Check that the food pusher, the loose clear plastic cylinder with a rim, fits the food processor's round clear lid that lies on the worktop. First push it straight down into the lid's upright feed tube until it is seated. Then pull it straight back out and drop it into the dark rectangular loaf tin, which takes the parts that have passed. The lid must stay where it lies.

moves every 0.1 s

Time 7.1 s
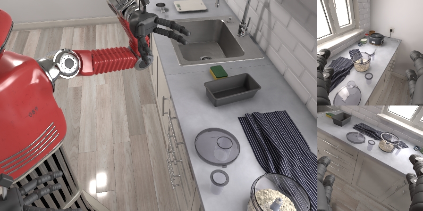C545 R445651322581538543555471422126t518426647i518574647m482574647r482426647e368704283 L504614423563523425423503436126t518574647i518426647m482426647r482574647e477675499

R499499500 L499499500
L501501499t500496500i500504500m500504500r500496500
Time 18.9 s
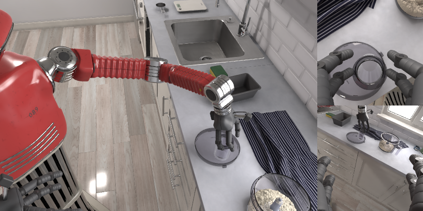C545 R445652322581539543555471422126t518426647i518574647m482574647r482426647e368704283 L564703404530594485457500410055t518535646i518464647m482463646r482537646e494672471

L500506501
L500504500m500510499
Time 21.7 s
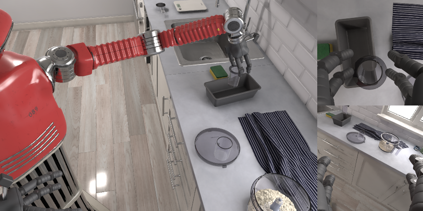C545 R445651322581538543555471422126t518426647i518574647m482574647r482426647e368704283 L587680487533594507522499402056t518536646i518464647m482463647r482536647e490653488

L510521540501490500500
L507533527m500513498
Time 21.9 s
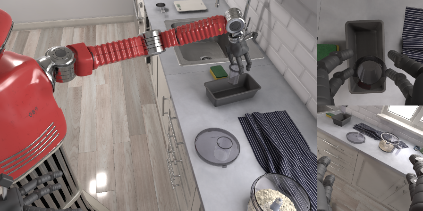C545 R445651322581538543555471422126t518426647i518574647m482574647r482426647e368704283 L589685495532594509528500404056t518536646i518464647m482463647r482536646e491652487

L504541513501498499500
L501542504
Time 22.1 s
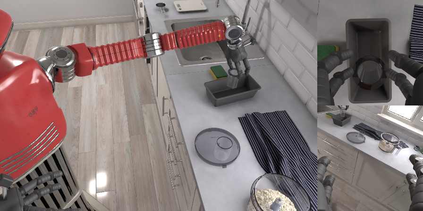C545 R445652322581539543555471422126t518426647i518574647m482574647r482426647e368704283 L589695497532594510529500404056t518536646i518464647m482463647r482536646e490654487

L500538501r500488498e495520504
L499529500
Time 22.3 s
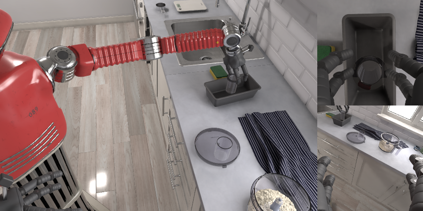C545 R445651322581539543555471422126t518426647i518574647m482574647r482426647e368704283 L589703497533594510529500404056t518536646i518464647m482463647r482536646e489658489

L499522500
L499513500
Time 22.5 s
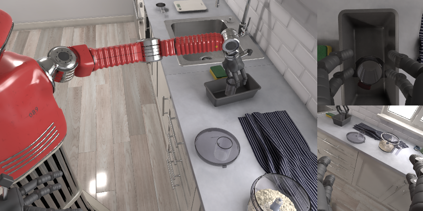C545 R445652322581539543555471422126t518426647i518574647m482574647r482426647e368704283 L589706497533594510529500404056t518536646i518464647m482463647r482536646e489661489

L499509500
Lm500514497
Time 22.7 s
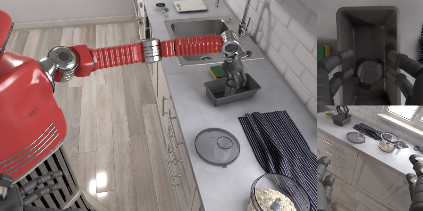C545 R445651322581539543555471422126t518426647i518574647m482574647r482426647e368704283 L589708497533594510529500404056t518536646i518464647m482463647r482536646e489662489

hold
hold
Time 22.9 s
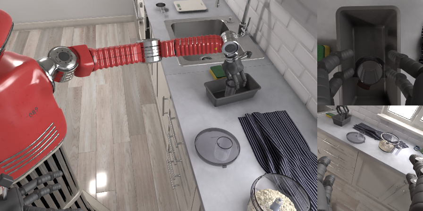C545 R445651322581539543555471422126t518426647i518574647m482574647r482426647e368704283 L589709497533594510529500404056t518536646i518464647m482464646r482537646e489662489

Lr500487499
Lt500502500i500498500m500511498r500489499
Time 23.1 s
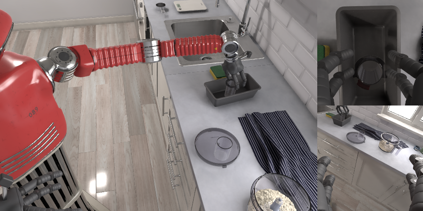C545 R445651322581539543555471422126t518426647i518574647m482574647r482426647e368704283 L589708497533594510529500404056t518536646i518464647m482464646r482537647e489662489

Lt500505500i500494500m500507499r500493499
Lt500508500i500491500m500501499r500497499
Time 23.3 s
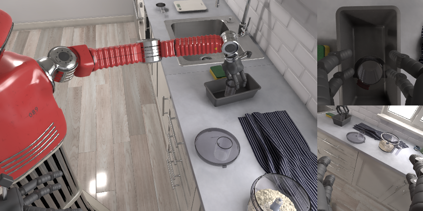C545 R445651322581539543555471422126t518426647i518574647m482574647r482426647e368704283 L589708497533594510529500404063t518540646i518461647m482464646r482538647e489662489

Lt500507500i500492500m500499500r500499500
Lm500498500r500501500
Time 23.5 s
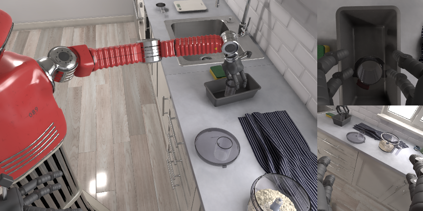C545 R445651322581539543555471422126t518426647i518574647m482574647r482426647e368704283 L589708497533594510529500404072t518544646i518456647m482462646r482538647e489662489

Lm500497500r500502500
Lm500497500r500503500
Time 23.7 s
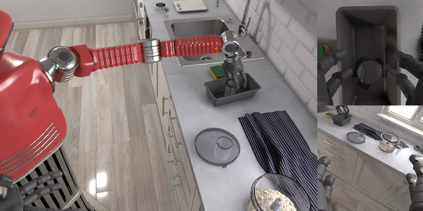C545 R445651322581539543555471422126t518426647i518574647m482574647r482426647e368704283 L589708497533594510529500404074t518545646i518455647m482461646r482539647e489662489

Lm500495500r500505500
Lm500495500r500506500
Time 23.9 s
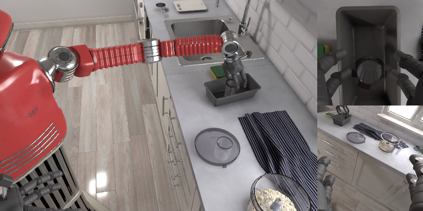C545 R445651322581539543555471422126t518426647i518574647m482574647r482426647e368704283 L589708497533594510529500404074t518545646i518455647m482458646r482542647e489662489

Lm500496500
Lm500497500
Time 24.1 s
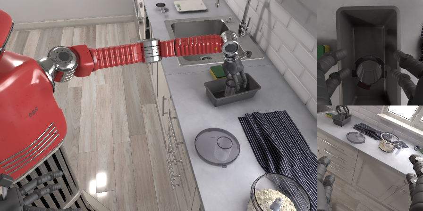C545 R445651322581539543555471422126t518426647i518574647m482574647r482426647e368704283 L589708497533594510529500404074t518545646i518455647m482456646r482544647e489662489

L500496500t500504500i500496500m500495500r500505500
L500490500t500507500i500493500m500492500r500508500
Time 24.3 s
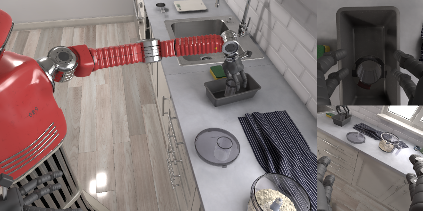C545 R445651322581539543555471422126t518426647i518574647m482574647r482426647e368704283 L590708497533594510529500404078t518547646i518453647m482453646r482547647e489662489

L499482500t500510500i500490500m500490500r500510500
L498473501t500511500i500489500m500489500r500511500
